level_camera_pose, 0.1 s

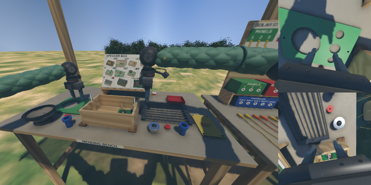R 47 240 454, 1 100 0, -15 0 -99, 56. L -448 323 602, 0 100 0, 99 0 -15, 56. Camera 397, 0 42 91, 100 0 0
R512560363501600500485500401056 L388581401500600500599500485056

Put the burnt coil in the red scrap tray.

R498557366500600500485500401056
